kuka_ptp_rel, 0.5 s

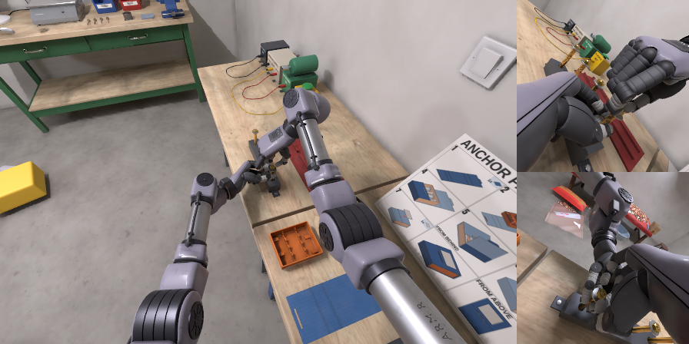R joints 64 2 47 40 -106 -77, 663 -184 898, 0 0 -100, 3 100 0, 12, tips 15 27 109, 23 65 109, 5 44 74, -11 40 66, -27 38 59. L joints 52 -19 33 72 -51 -4, 661 -186 871, -24 -96 -16, -97 25 0, 3, tips 15 -38 124, 21 -55 125, 5 -57 126, -12 -43 56, -28 -40 51. Torso joints 350. Base. Head -16 52. Camera 233 -21 1457, 60 -17 -78, -27 -96 0

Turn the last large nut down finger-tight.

R: PTP_REL {A1 -0.23, A2 0.00, A3 0.46, A4 0.04, A5 -0.18, A6 0.16}
R: GRIP(4.7)
R: SET_thumb({thumb_x 1.0, thumb_y 5.9, thumb_z 0.2})
R: SET_index({index_x -0.1, index_y -5.2, index_z 0.2})
L: PTP_REL {A1 -0.11, A2 -0.03, A3 0.17, A4 -0.09, A5 -0.02, A6 0.09}
L: GRIP(0.0)
L: SET_thumb({thumb_x 0.5, thumb_y 0.6, thumb_z 1.5})
